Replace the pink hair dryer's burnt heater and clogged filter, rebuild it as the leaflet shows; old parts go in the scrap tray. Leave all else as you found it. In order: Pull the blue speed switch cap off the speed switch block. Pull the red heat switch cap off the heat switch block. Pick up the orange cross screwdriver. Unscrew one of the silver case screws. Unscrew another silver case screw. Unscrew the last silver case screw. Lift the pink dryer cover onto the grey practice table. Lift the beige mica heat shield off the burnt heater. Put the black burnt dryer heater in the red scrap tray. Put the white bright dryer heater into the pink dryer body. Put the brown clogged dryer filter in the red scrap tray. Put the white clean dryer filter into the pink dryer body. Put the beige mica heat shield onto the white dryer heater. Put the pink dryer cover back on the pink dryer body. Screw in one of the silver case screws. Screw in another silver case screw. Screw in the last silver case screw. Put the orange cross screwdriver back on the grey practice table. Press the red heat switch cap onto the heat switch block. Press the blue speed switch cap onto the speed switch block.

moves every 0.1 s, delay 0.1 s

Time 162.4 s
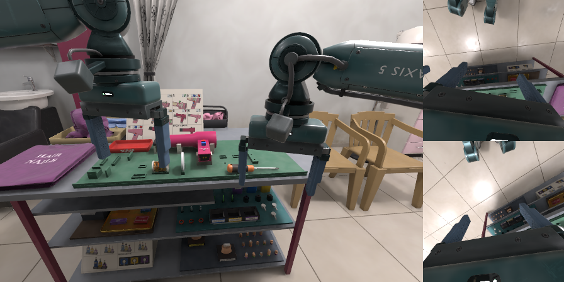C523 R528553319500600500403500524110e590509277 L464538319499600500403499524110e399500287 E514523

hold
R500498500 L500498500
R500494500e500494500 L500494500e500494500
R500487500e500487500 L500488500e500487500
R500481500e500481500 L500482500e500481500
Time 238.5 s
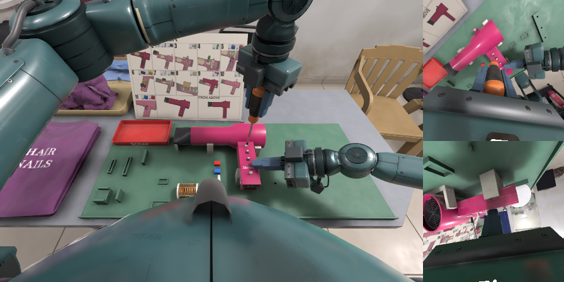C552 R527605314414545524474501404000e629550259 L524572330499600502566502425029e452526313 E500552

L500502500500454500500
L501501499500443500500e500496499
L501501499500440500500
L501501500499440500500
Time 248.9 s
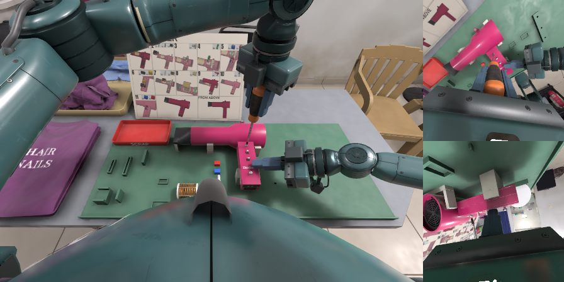C552 R527604314414545524474501404000e630550259 L524570330499600502564502423029e452526313 E500552

L501506501500476500500
L501502500500454499500
L501501500500443499500e501497500
L501501501500440499500
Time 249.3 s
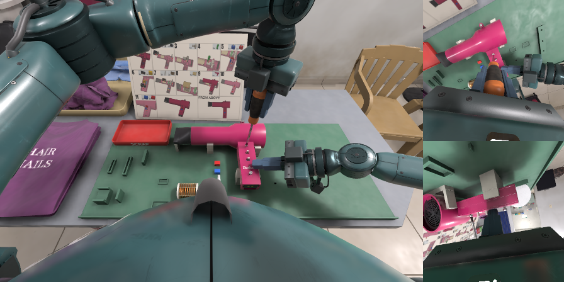C552 R527604314414545524474501404000e630550259 L525572330499600502595501470029e452526313 E500552

L501501501499440499500e500495499
L501501501500441499500
L501501501500441499500
L501501501500441500500
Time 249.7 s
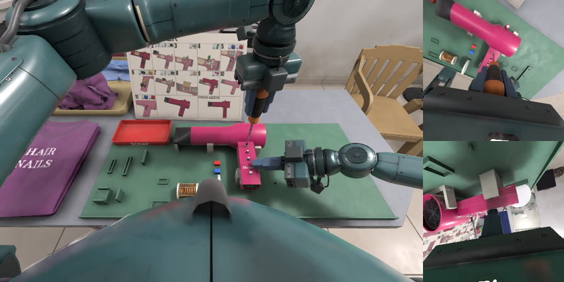C552 R527604314414545524473501404000e630550259 L525571330499600502589500545029e453524313 E500552

L501501502499441499500e500494499
L501501502500440499500
L500501501500440499500
L500501501500441499500
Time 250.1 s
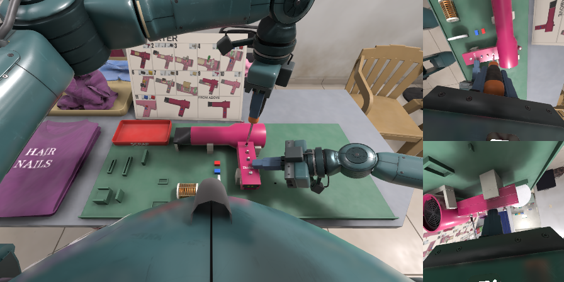C552 R527604314414545524473501404000e630550259 L525572331499600502521498598029e453522313 E500552

L500501502500441499500e499495499
L500501502500441499500
L500501501500441499500
L499501501500440499500e498494499
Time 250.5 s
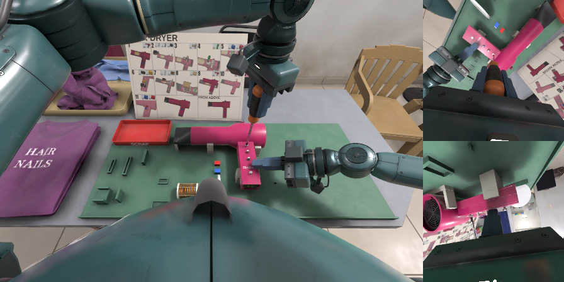C552 R527604314414545524474501404000e630550259 L525571331499600502438498578029e453521312 E500552

L499501501500440499500
L499501500500441499500
L499501500500441499500e499493499
L500501500500441499500
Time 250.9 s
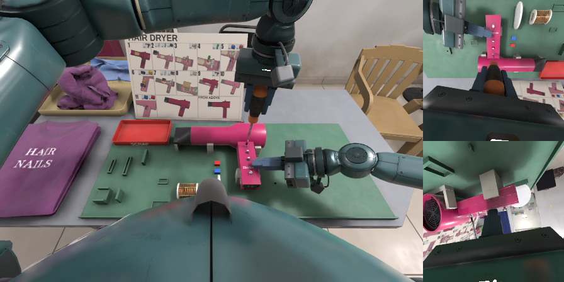C552 R527604314414545524474501404000e630550259 L524571331499600502400499501029e452518312 E500552

L500501500500441499500
L500500500500445499500e500492498
L500497500500465499500
L500494500500491500500
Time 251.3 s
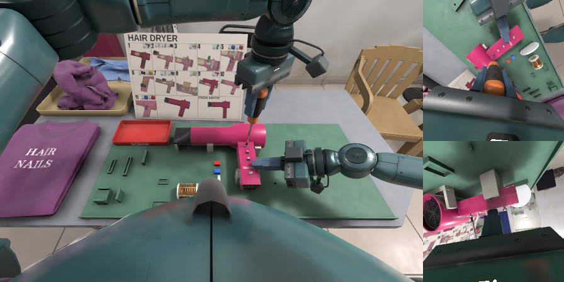C552 R527604314414545524474501404000e630550259 L524572331499600502431501428029e452515311 E500552

L501495501500523500500
L501498501500547501500
L501500501500557501500e501505501
L501500501500559501500
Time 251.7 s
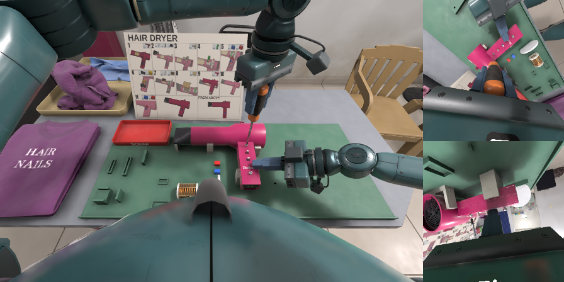C552 R527604314414545524474501404000e630550259 L524570331499600502407500462029e452517311 E500552

L501500501500559500500
L501500501500559500500e499505501
L500500501501559501500
L501500500500559501500
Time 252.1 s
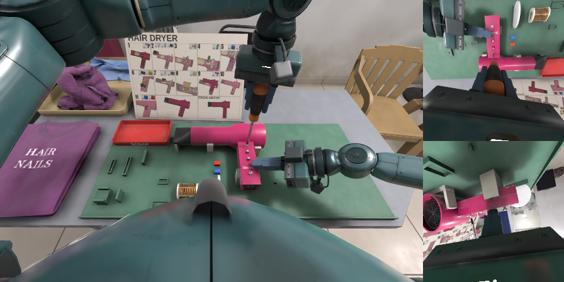C552 R527604314414545524474501404000e630550259 L524570331500600502412499548029e452519312 E500552

L502500499500559501500
L501500500500559501500e501502500
L501500499500560501500
L500500499500559500500
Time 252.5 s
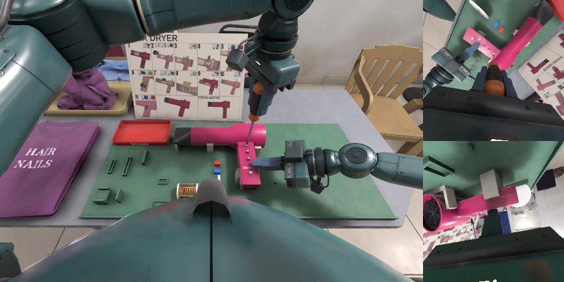C552 R527604314414545524474501404000e630550259 L525570331499600502492498600029e453521312 E500552

L500500499500559500500
L500500500500559501500e500502500
L500500499500559501500
L500500499500559500500
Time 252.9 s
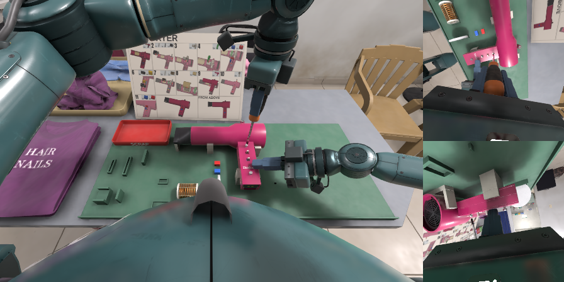C552 R527604314414545524474501404000e630550259 L525570330499600502572500570029e453523313 E500552

L499500500500560500500e499503501
L499500500500560500500
L499500500501559501500
L499500500501559501500e498501500
